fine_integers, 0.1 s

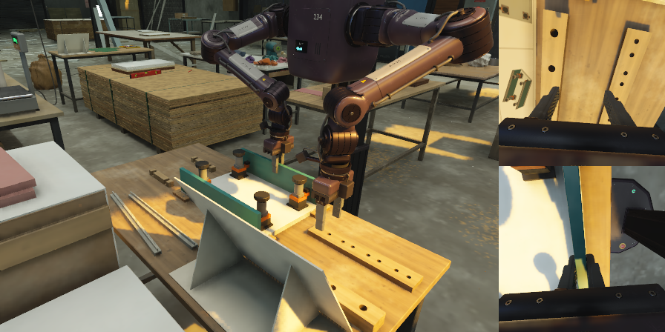R 243 -2 86, 0 0 -100, -99 -13 0, 14. L 412 404 152, 0 0 -100, -98 -22 0, 68. Base. Camera 988 887 625, -52 -75 -42, -82 57 1
24285,-201,8566,-23664,20660,-41,1381,41152,40418,15217,-24511,19622,-23,6776,0,0,0

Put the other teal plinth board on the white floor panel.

24289,-274,8422,-23655,20667,-46,2983,41156,40419,15218,-24508,19620,-19,6776,3,-6,3
